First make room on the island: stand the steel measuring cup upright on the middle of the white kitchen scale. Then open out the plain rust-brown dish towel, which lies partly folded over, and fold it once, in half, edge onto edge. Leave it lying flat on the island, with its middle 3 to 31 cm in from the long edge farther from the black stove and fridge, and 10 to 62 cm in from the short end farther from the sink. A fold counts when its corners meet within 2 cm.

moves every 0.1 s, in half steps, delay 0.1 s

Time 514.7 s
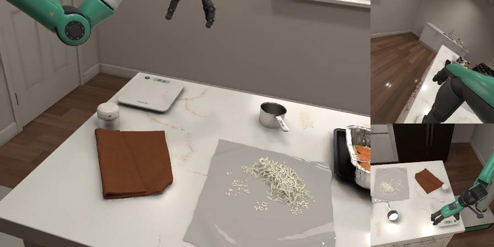C533 R511577538500600500596500471119t521486652i530630654m506630655

hold
R518506480501498498500t500504501i500495501m500495500
R548514452499494496500
R568520435499492496500t500504501m500495500
R573522432499492496500t500505501i500498500m500499500
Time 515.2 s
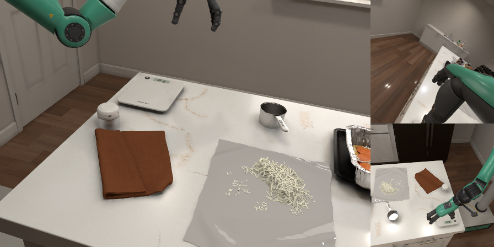C533 R522580527502600499597498475113t521491653i530624655m506625654

R573522430500492494500t500501500i500499500m500499500
R571522429500492492500
R571522429500492492500t500499500i500501500
R571522429500490494500
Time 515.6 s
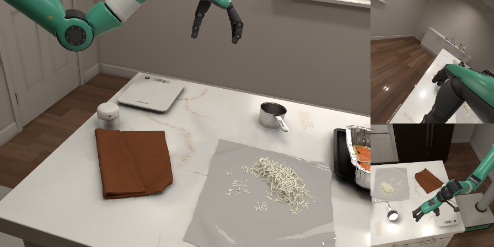C533 R535585514505600499598494480112t522492653i530624655m506624654

R571520429500490492500
R571520429500492492500
R571522429498492491500
R573520430498492491500
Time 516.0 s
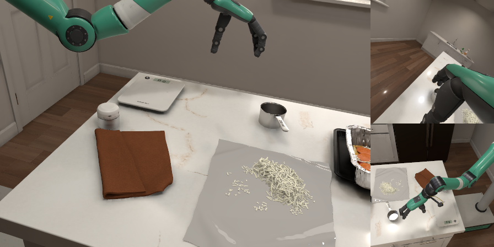C533 R553590497510599499599490488112t522492653i530624655m506624654

R571520429500492492500
R571520429500492492500
R571522429500492492500
R573522432498490491500
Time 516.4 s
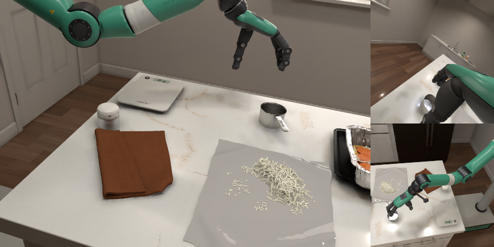C533 R567594483513599499599487494112t522492653i530624655m506624654

R562534439498492491500
R545550453500496494500
R527568473
R512576489
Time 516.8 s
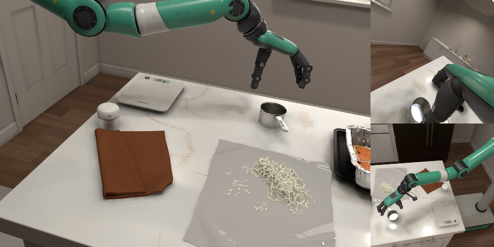C533 R578605473516599500599484498112t522492653i530624655m506624654

R502560501
R499528502
hold
hold
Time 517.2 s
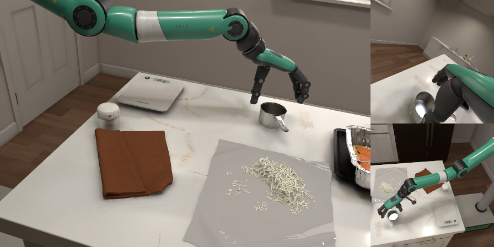C533 R578613473517599499599483498112t522492653i530624655m506624654

hold
hold
R502516501
R502534501500498500500
R500540500
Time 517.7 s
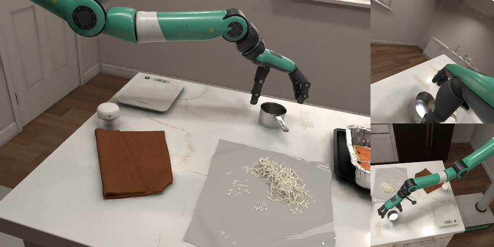C533 R578616473517599499599483498112t522492653i530624655m506624654

R501538498
R501538498
R500536500
R500522500
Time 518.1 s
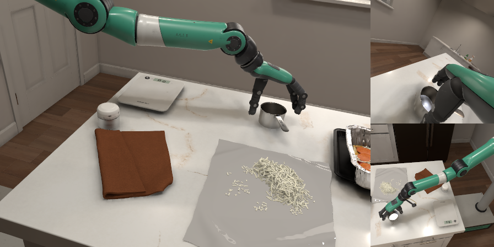C533 R578624473517599500599483499112t522492653i530624655m506624654

hold
R500500500
hold
Rt500502500i500498500m500497500
Rt500507500i500492500m500492500
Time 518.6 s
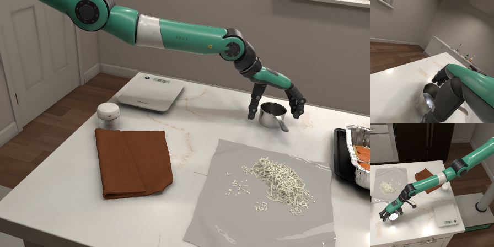C533 R578626473517599500599483499111t522492654i530624655m506624654

Rt500511500i500489500m500488500
Rt500510500i500489500m500488500
Rt500510500i500489500m500488500
Rt500510500i500489500m500488500
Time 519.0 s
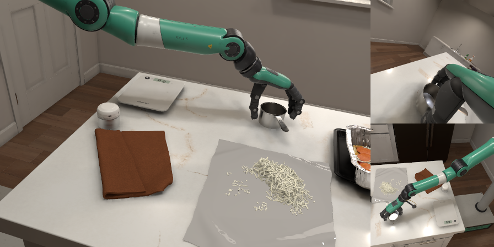C533 R578626473517599500599483499086t522504654i530611655m506610654

Rt500509500i500489500m500488500
Rt500509500i500496500m500495500
Rt500499500i500500499m500501500
Rt500504500i500497500m500500499
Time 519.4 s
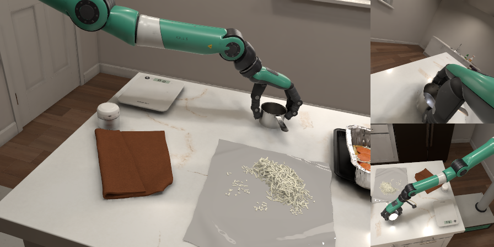C533 R578626473517599500599483499071t522510654i530603655m506601655

Rt500508499i500494499m500497499
Rt500511500i500493500
Rt500512500i500492500m500495500
Ri500491500m500494500
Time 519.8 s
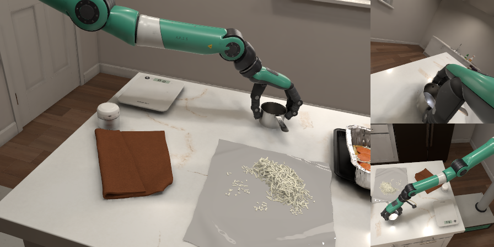C533 R578626473517599500599483499070t521511654i530602654m506601654

Rt501512499
hold
hold
R498464499
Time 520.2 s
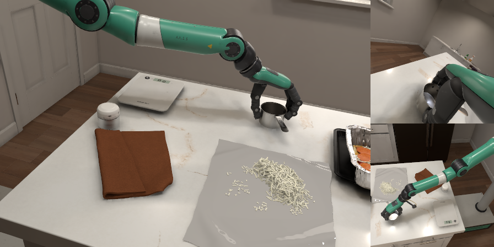C533 R578626473517599500599483499069t522510653i530601655m506599655

R493430502
R474424509
R453440517
R428464524
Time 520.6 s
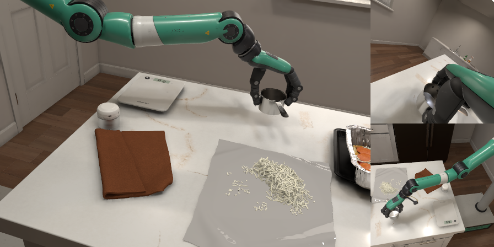C533 R573612475518598500598482499069t522510653i530601655m506599655

R410484529
R401498531
R401498531
R402500533
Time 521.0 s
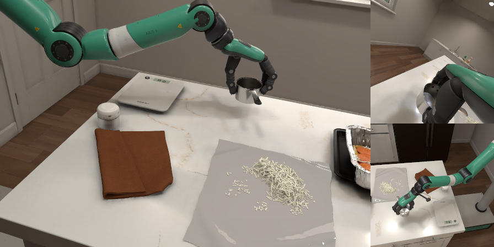C533 R552610481518598500598482498069t522510653i530601655m506599655

R402500533
R400500533
R400500533
R400502533
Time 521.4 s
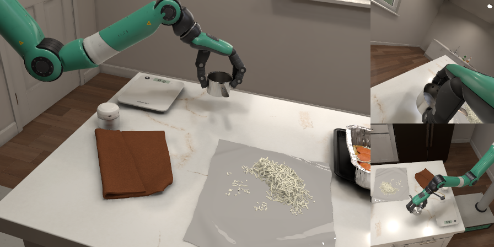C533 R531609488519598500598481498069t522510653i530601655m506599655

R400502533
R400500533
R400500533
R400500533
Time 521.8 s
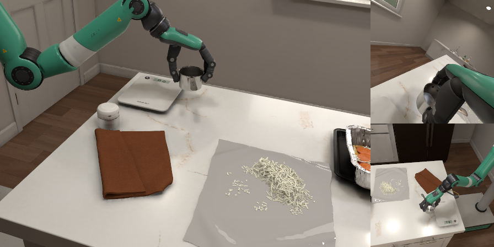C533 R509609495518598500598482498069t522510653i530601655m506599655

R402500533
R403502532
R410506529
R435520520
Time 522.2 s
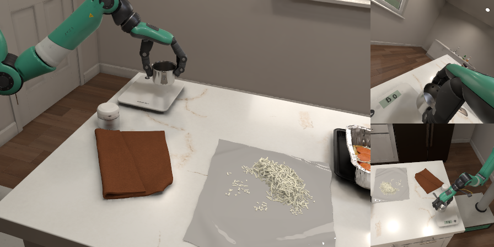C533 R488610502518598500598482498069t522510653i530601655m506599655

R466536511
R486546504
R495546503
R499530502
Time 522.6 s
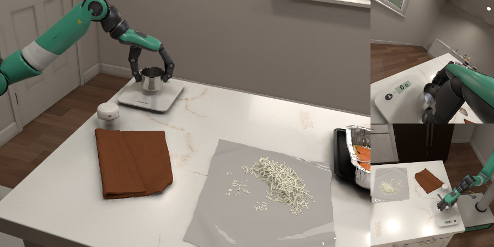C533 R483619504517599499598483499069t522510653i530601655m506599655

hold
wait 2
R500502500
R500506500
R500508500
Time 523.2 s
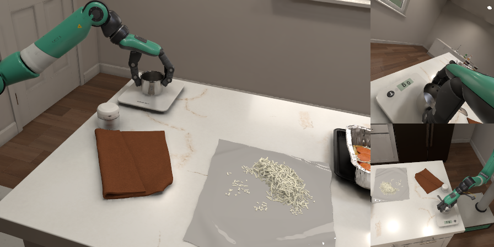C533 R483621504517599500599483499069t522510653i530601655m506599655

R500506500
R500504500
R500504500
R500504500
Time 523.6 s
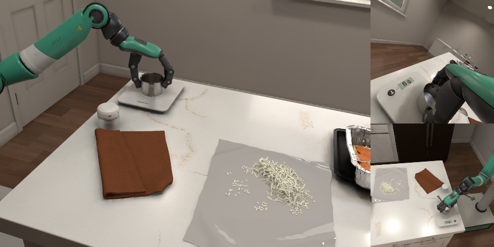C533 R483622504517599500599483499069t522510653i530601655m506599655

R500506500
hold
R500500500
hold
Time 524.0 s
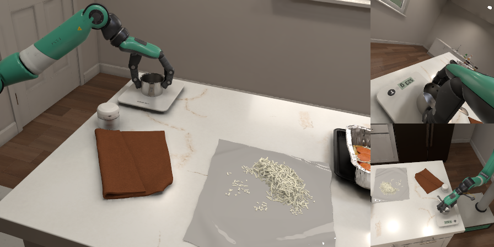C533 R483622504517599500599483499069t522511653i530601655m506599655

R500500500
hold
hold
hold
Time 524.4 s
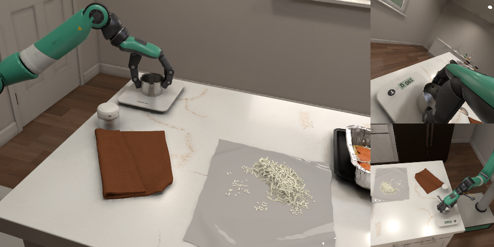C533 R483622504517599500599483499069t522511653i530601655m506599655

Rt501511500i499493499m501496499
Rt500504500i500497500m500499500
Rt500499500i500501500m500501500
Rt500499500i500501500m500501500
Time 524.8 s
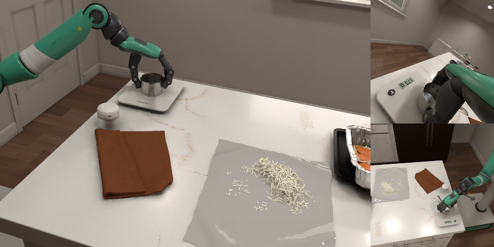C533 R483622504517599500599483499070t522510653i530602655m506600655

Rt500499500i500502500m500502500
Rt500498500i500502500m500502500
Rt500496500i500505500m500505500
Rt500492500i500509500m500512500
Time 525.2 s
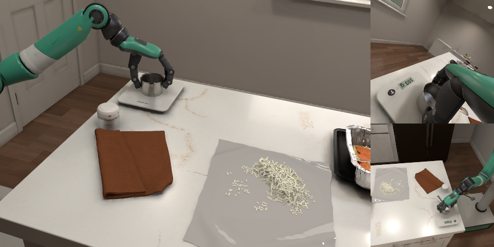C533 R483622504517599500599483499075t522508653i530604655m506602655

Rt500495500m500510500
Rt500498500
Rt500501500
hold
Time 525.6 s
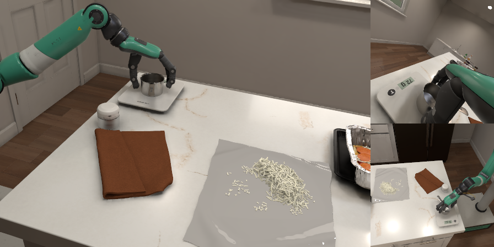C533 R483622504517599500599483499090t522502653i530612655m506613655

hold
R500468500
R500434500
R500420500
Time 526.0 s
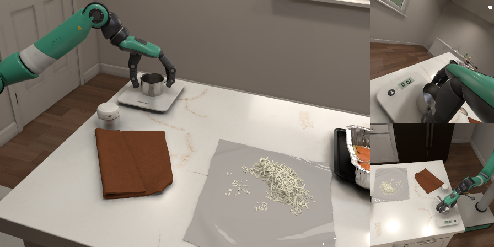C533 R483617504517598500598483499089t522503653i530613655m506613655

R500428500
R498456499
hold
R501498498
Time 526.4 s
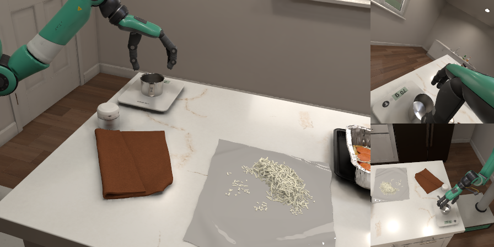C533 R483605504517598500598483499089t522503653i530613655m506613655

hold
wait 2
Ri499501500m500499500
Rt500496500i497505500m500484496
Rt500490500i495511500m501458478
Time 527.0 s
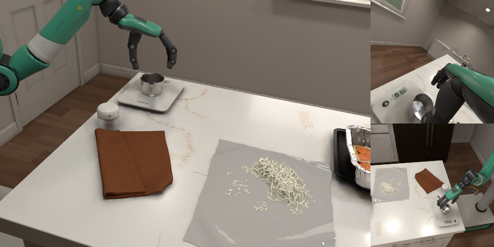C533 R483605503517599500599483499089t522503653i530613655m506612655

Rt500486499i494509499m502451456
Rt500488499i494510498m503464447
hold
hold
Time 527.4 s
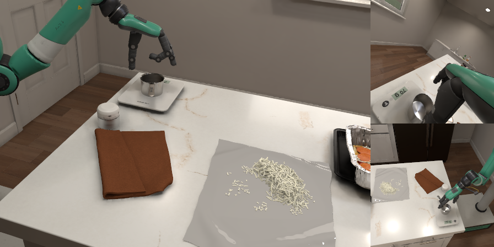C533 R483605503517599500599483499085t521487652i522628653m508556602

Rm500499495
hold
R501502477500498500500t500509502i500495502m500500499
R500506431499496502500t500515502i500489502
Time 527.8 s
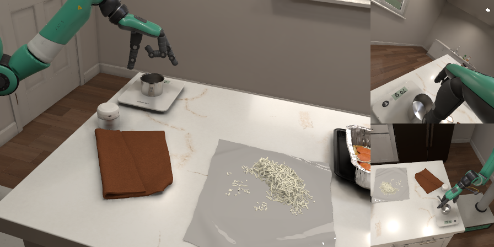C533 R483605503517599500599483499085t521486652i521628653m509554593

R499510398499492502500t500514501i500489501
R499510391499490502500i500489500
R499510391499492504500i500490500
R501510392499492504500t500498498i500489500
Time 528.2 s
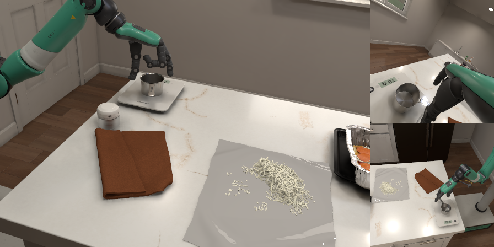C533 R483607482516599500599484505060t522503656i521613655m509554593

R501510392499492502500t500486498i500489500
R499510391499492502500i500489500
R499512393499492504500i500489500
R500510394499492504500i501488500
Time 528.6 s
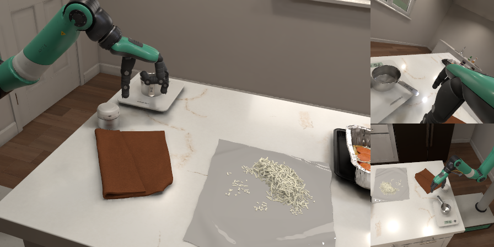C533 R483610458514599502598486512065t521491653i521599655m509554593

R501510392499494504500t500504501i500498500
R499510391497494503500t500511502i501496499m500500498
R499510391497492503500t500504500i500496500m499500500
R499510391499492504500t500506499i500496500m500500501
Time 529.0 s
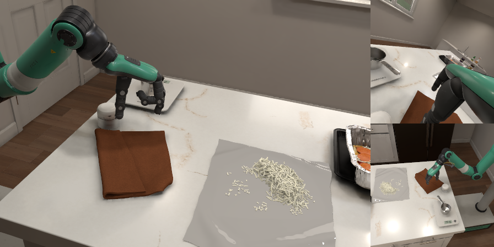C533 R483612434511599502598489518055t522497655i522591654m509555592

R501510392499492504500t500507499m500500501
R500510394497492503500t500509499
R500510394497492503500t500511500
R499510391499492504500t500512500
